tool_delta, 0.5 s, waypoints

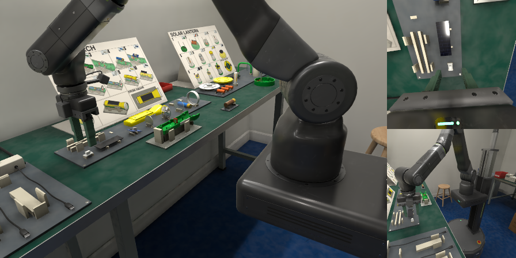R -307 307 651, 1 100 0, 80 0 -60, 50. Base. Camera 370, -2 41 91, 100 5 0

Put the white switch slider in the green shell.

R496497520501499501500 B500500500
